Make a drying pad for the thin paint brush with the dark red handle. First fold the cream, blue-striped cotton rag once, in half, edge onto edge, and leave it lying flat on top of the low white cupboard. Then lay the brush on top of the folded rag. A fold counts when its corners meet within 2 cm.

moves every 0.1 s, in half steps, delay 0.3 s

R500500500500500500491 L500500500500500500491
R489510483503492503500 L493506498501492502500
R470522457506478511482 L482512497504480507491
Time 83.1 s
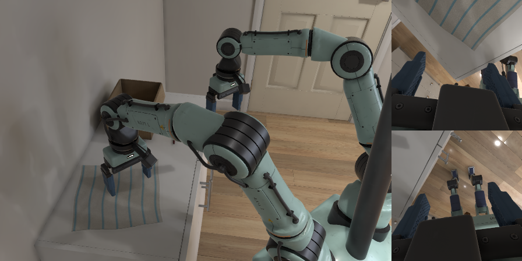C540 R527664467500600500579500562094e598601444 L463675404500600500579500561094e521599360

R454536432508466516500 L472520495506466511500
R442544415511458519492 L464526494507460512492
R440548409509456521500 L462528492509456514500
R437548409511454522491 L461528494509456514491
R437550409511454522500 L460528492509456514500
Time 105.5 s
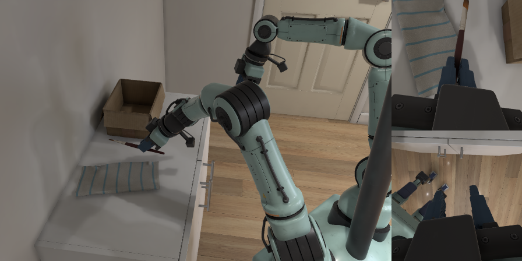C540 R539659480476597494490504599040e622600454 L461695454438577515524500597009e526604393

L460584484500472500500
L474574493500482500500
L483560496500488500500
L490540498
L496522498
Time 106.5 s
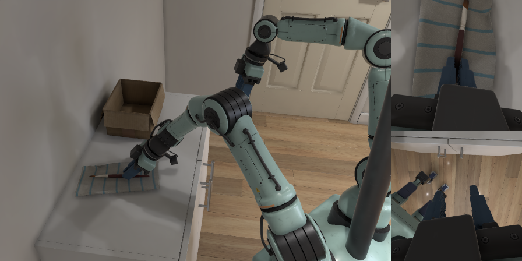C540 R539659480476597494490504599040e622600454 L450716447436577498496500600009e522618408

hold
L500500500
L502496499
L509474498
L519448495500500500505
L529424488
L537412479500500500507
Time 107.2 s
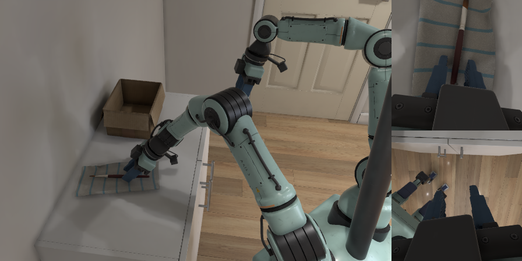C540 R539659480476597494490504599040e622600454 L450715447436577498496500600030e522617408

L541404468
L545400460500500500508
L547398450
L547404448
L535430458
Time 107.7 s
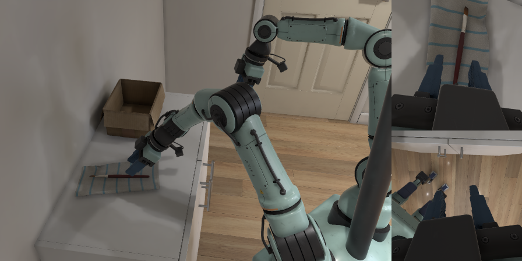C540 R539659480476597494490504599040e622600454 L456701444436577498497500600050e526606396

L521460475
hold
hold
hold
hold
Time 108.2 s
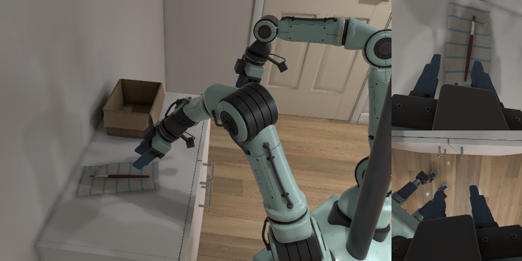C540 R539659480476597494490504599040e622600454 L463686436436577498497500600050e529599382

hold
hold
hold
hold
hold
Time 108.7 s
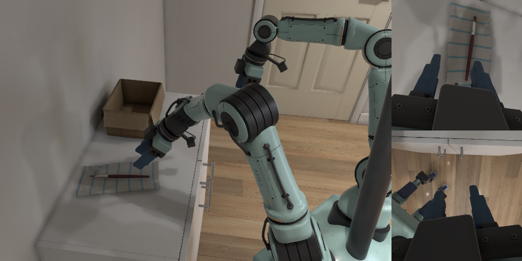C540 R539659480476597494490504599040e622600454 L463686436436577498496500600050e529599382

hold
hold
hold
hold
hold
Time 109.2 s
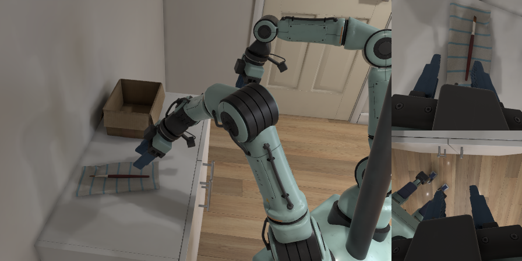C540 R539659480476597494490504599040e622600454 L463686436436577498496500600050e529599382

done
